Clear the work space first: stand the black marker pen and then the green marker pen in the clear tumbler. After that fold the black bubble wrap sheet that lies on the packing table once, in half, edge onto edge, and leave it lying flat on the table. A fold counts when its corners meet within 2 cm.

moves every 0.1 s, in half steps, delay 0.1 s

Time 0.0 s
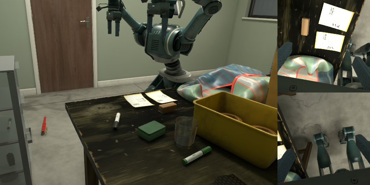C521 R463540580499600500454500589110e460498654 L520527500500600499454501589110e587491530

hold
L502500498
L507498489498498502500
L516494475498494506500
L527490458495488512500
L539488441493484515500
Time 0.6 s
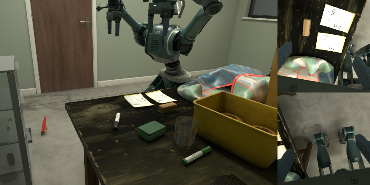C521 R463540580499600500454500589110e460498654 L522527498498600498453501588110e588492530

L552490428491480517500
L565494415490476519500
L578502404490472519500
L586514398490470519500e550562480
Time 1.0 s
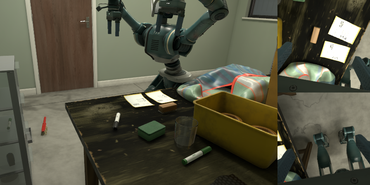C521 R463540580499600500454500589110e460498654 L532525484486599491441499580110e597499528

L590528397492468519500e546574475
L592546395494466520500e540580473
L588562397497466516500e528584472
L578578402499468512500e516588469
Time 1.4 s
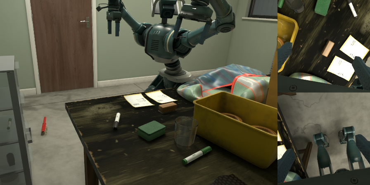C521 R463540580499600500454500589110e460498654 L548528465476596483427493568110e607514523

L563592409501472510500e503588466
L545598417502476506500e489584465
L524602426504478502500e473580464
L503600434504482498500e461572465
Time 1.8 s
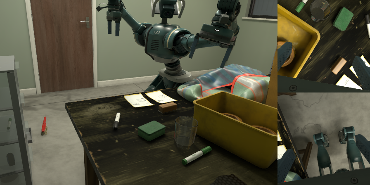C521 R463540580499600500454500589110e460498654 L564548443471593477414485549110e608532516

L486592443502486494500e451560464
L472578452501492492500e444552470
Re500498498 L461564459499494490500e440538473
L455548464497496490500e440528475
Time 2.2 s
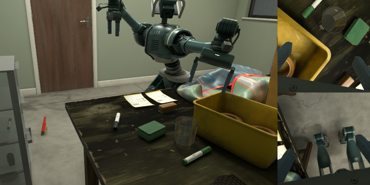C521 R463540580499600500454500589110e460498654 L564565432474594477410485540110e598545509

L450530468495498490500e441516479
L452520474495500490500e445508482
L458510479495500490500e449502486
L465502483495500492500e461500491
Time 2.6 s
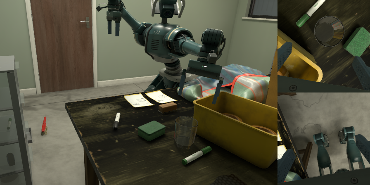C521 R463540580499600500454500589110e460498654 L553575424482595475408493538110e585549505

L471498488497500492500e466494493
L481496492496500494500
L486496495
hold
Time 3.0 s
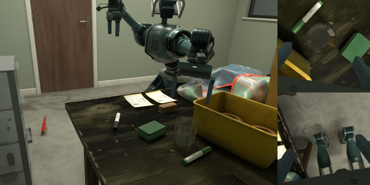C521 R463540580499600500454500589110e461498654 L547575422488595472408500538110e578548503

hold
hold
L501522492498502500500
L501546482498504502500
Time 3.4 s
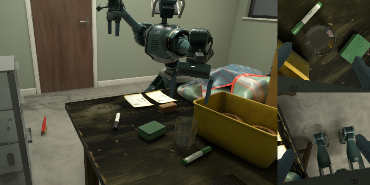C521 R463540580499600500454500589110e460498654 L546575421488595472408500538110e577548503

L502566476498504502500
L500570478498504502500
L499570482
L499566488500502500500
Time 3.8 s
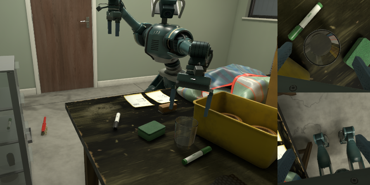C521 R463540580499600500454500589110e460498654 L546586417487595471409500541110e576551503

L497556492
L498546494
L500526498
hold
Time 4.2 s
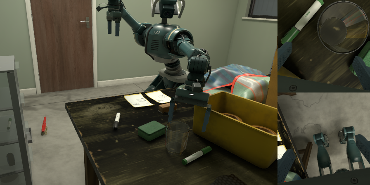C521 R463540580499600500454500589110e460498654 L546598415486595471409500542110e574555503

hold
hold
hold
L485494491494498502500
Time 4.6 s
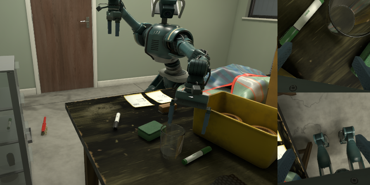C521 R463540580499600500454500589110e460498654 L546599415486595471409500542110e574555503

L469486484488494505500
L452482474481490507500
L448480466475488508500
L451488458471488510500
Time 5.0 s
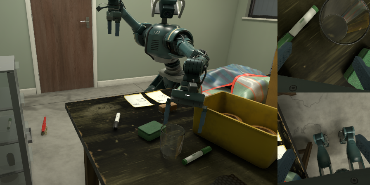C521 R463540580499600500454500589110e460498654 L542598413485592465408500539110e573556503

L464498453471488510500
L476508452473488510500
L483512455475490510500
L491512465481492507500
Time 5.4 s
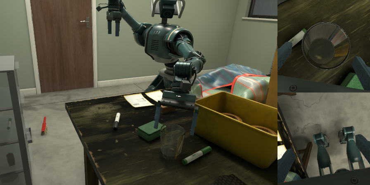C521 R463540580499600500454500589110e460498654 L532596403483581444405501530110e569558503

L494510473488494505500
L497504486492496503500
hold
L500500500
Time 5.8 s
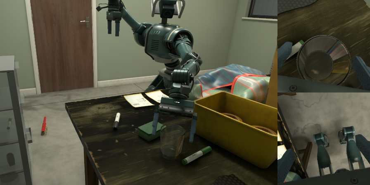C521 R463540580499600500454500589110e460498654 L531598397483574436403500525110e565559503

hold
hold
hold
L502500500500500500460
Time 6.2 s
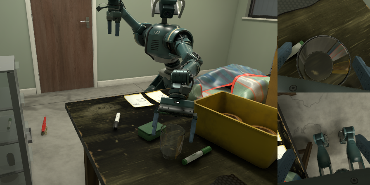C521 R463540580499600500454500589110e460498654 L531598397483574435403500525110e566560503

L502500500500500500460
L500500500500500500460
L500500500500500500460
L500500500500500500460
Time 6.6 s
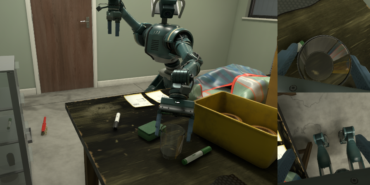C521 R463540580499600500454500589110e460498654 L531598397483574435403500525086e566560503

L500500500500500500460
L500500500500500500490
L500500500500500500490
L500486500500500500490
L500460500
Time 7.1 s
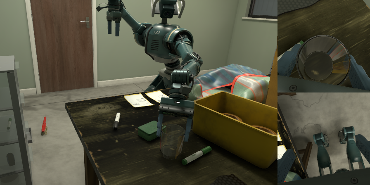C521 R463540580499600500454500589110e460498654 L531598397483574435403500525079e566560503

L497436512500498500500
L493430538500496500500
L491440560500494500500e578484504
L488464581500490500500
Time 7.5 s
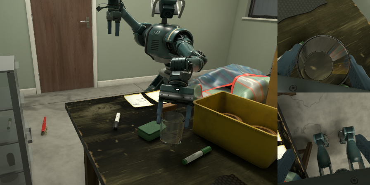C521 R463540580499600500454500589110e460498654 L530588400484574435403500524079e571557503

L484488597500488500500
L483500609500488500500
L483502615502488500500
L483500617502488500500
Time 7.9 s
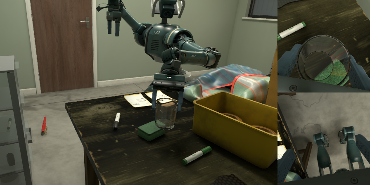C521 R463540580499600500454500589110e460498654 L527583422490574433401501515079e588553505

L481500617502486500500
L483500615500486500500
L481500615500486500500
L483502613500486500500
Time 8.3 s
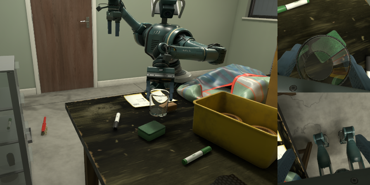C521 R463540580499600500454500589110e460498654 L523584446497574433400501506079e595549508

L482506609502486502500
L485522589502490502500
L491538563500492500500
L495552534
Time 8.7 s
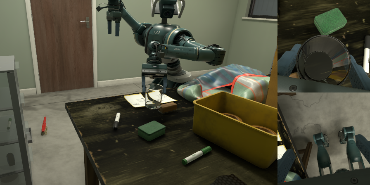C521 R463540580499600500454500589110e460498654 L520586466502574433400500497079e594550507

L497556514
L500544502
L500532502
L500516502
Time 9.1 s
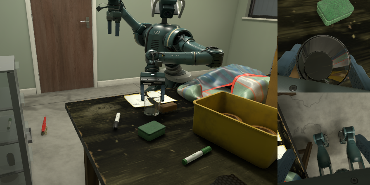C521 R463540580499600500454500589110e460498654 L520597469503574433400500496079e593552507

hold
L500498500
hold
L500500500500500500523
hold
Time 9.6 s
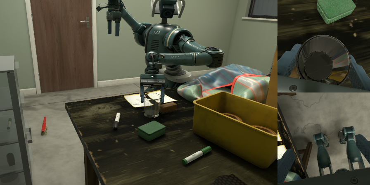C521 R463540580499600500454500589110e460498654 L519598469503574433400500496079e593553507

L500500500
hold
L500498500
L500478504
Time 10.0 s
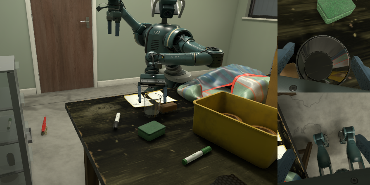C521 R463540580499600500454500589110e460498654 L519598469503574433400500496102e593553507

L497456508
L483438507502502500500
L462436503504502500460
L432466493506502500460e429532482
